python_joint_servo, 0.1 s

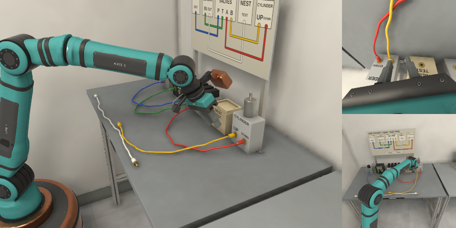R joints 33 16 85 7 51 -45, 798 -448 85, 45 -18 -88, -11 96 -25, 36. Camera 309 -1165 558, 37 81 -45, 90 -43 -4
arm.servo_j([0.570, 0.276, 1.477, 0.117, 0.890, -0.791])
arm.gripper.move(0.036)

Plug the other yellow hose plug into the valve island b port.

arm.servo_j([0.590, 0.197, 1.575, 0.271, 0.945, -1.070])
